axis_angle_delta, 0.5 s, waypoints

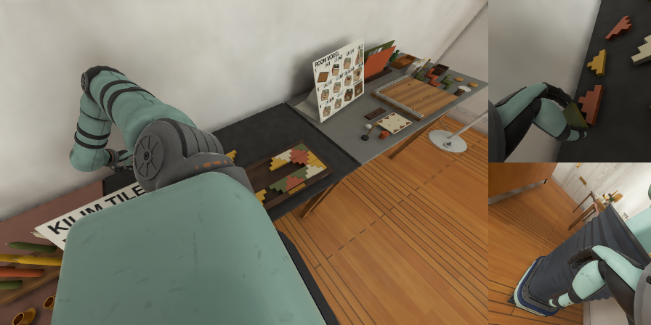R 252 -232 65, 0 0 -100, -98 22 -1, 65, tips 13 1 105, 18 78 105, 3 78 105. L -239 635 64, 0 0 -100, -56 -83 0, 47, tips 12 -9 105, 18 -68 105, 4 -68 106. Base. Head 66 54. Camera 48 68 634, 19 54 -82, 91 -41 -5

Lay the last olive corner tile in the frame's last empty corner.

right position: 0.0 0.0 0.0; rotation: 0.46 0.88 0.10 0.1; gripper: 6.4; thumb: 0.0 0.0 0.0; index: 0.0 0.0 0.0; middle: 0.0 0.0 0.0
left position: 8.3 -3.2 0.2; rotation: 0.00 -0.01 -1.00 42.8; gripper: 3.2; thumb: 0.2 -3.4 -0.9; index: -0.1 2.1 -0.5; middle: 0.0 1.5 -0.4
base: 0.0 0.0 0.0
